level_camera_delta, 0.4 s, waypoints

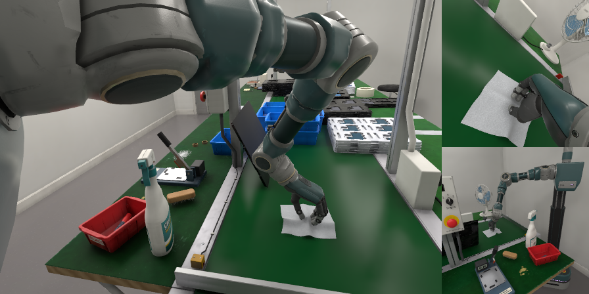R 212 469 625, 0 100 0, 98 0 -20, 15, tips 15 34 123, 21 63 125, 4 63 125, -12 60 121, -28 63 109. Camera 485, -3 36 93, 100 7 0

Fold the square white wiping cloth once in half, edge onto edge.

R503490529500500501516t500488501i500509500m500509500r500512500l500512500
